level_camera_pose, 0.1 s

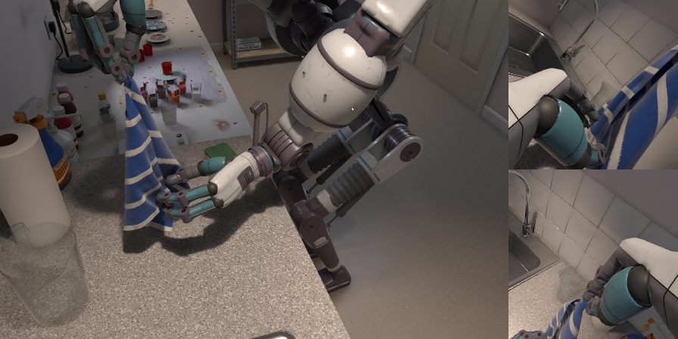R -202 298 613, 5 99 -12, -79 -4 -61, 0, tips 20 51 152, 31 65 155, 6 59 151. L -153 551 617, -96 26 5, 6 2 100, 38, tips 21 -29 153, 30 -87 155, 6 -88 154. Camera 832, 1 63 78, 100 -1 0
R450574403505599488421496439000t500500500i500500500m500500500 L462638404404526505506502600038t500500500i500500500m500500500

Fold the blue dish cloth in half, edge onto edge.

R449574403t505530486i497477489m500496498 L461638405404526507508502600025t500493500i500506500m500507500
